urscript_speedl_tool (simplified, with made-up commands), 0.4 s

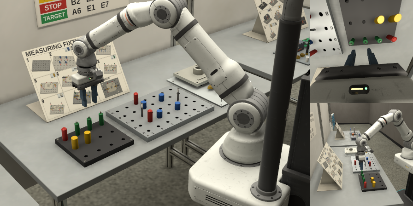R -252 817 1505, 0 100 0, -75 0 -66, 35. Camera 949, 0 48 88, 100 0 0

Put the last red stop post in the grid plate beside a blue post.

speedl(in_tool([0.020, 0.206, 0.045, 0.00, 0.00, 0.00]), a=5)
rq_move(173)
